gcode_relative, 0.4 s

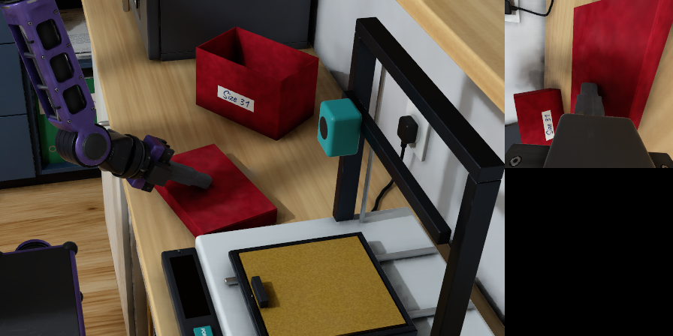R 525 -113 44, 80 21 -56, -54 -15 -83, 0. Camera 285 -1220 880, 23 78 -58, 97 -26 4

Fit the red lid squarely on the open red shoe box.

G91 G1 X-58.8 Y-1.5 Z0.0 A0.0 B0.0 C7.7 S0.0
